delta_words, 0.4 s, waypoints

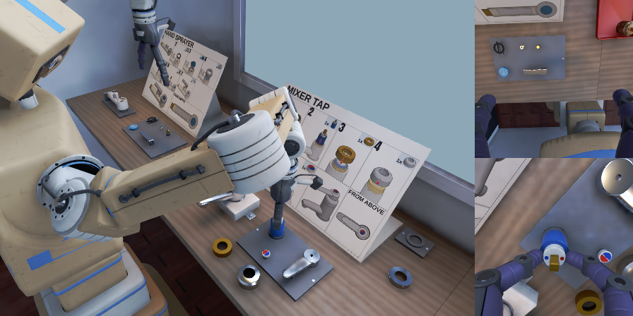R 100 612 548, 0 100 0, -18 0 -98, 22, tips 0 -19 146, 0 20 146. L -247 407 929, 0 100 0, 64 0 -77, 126, tips 0 75 146, 0 -74 147. Base. Camera 677, 0 62 79, 100 0 0

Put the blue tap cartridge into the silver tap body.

R right 1 up 2 away 1 close 17t500509497i500486496 L right 0 tipaway 0 B500500500
